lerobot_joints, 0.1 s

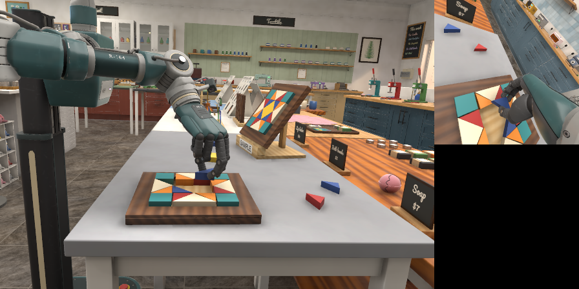R joints 115 92 -121 126 49 -82 85, 425 -414 68, 0 0 -100, 68 -73 0, 17, tips 15 29 124, 24 63 126, 6 61 125, -10 42 56, -22 41 51. Torso joints 656. Base. Camera 388 -1027 261, 8 97 -22, 100 -7 5
{"j1.pos": 115.4, "j2.pos": 92.5, "j3.pos": -120.9, "j4.pos": 126.3, "j5.pos": 48.7, "j6.pos": -81.5, "j7.pos": 85.3, "grip.pos": 18, "thumb_x.pos": 15.4, "thumb_y.pos": 29.4, "thumb_z.pos": 124.0, "index_x.pos": 23.9, "index_y.pos": 62.6, "index_z.pos": 125.5, "middle_x.pos": 5.6, "middle_y.pos": 61.1, "middle_z.pos": 125.2, "ring_x.pos": -10.4, "ring_y.pos": 41.9, "ring_z.pos": 56.2, "little_x.pos": -21.7, "little_y.pos": 41.4, "little_z.pos": 51.4, "t1.pos": 655.7, "forward.pos": 0.0, "left.pos": 0.0, "turn_left.pos": 0.0}

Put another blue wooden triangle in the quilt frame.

{"j1.pos": 114.5, "j2.pos": 96.3, "j3.pos": -120.8, "j4.pos": 126.3, "j5.pos": 47.3, "j6.pos": -77.9, "j7.pos": 79.7, "grip.pos": 3, "thumb_x.pos": 16.3, "thumb_y.pos": 38.8, "thumb_z.pos": 121.8, "index_x.pos": 22.9, "index_y.pos": 57.2, "index_z.pos": 124.1, "middle_x.pos": 6.5, "middle_y.pos": 57.3, "middle_z.pos": 122.9, "ring_x.pos": -10.6, "ring_y.pos": 42.2, "ring_z.pos": 55.8, "little_x.pos": -21.2, "little_y.pos": 41.3, "little_z.pos": 51.7, "t1.pos": 655.9, "forward.pos": 0.0, "left.pos": -0.1, "turn_left.pos": 0.0}
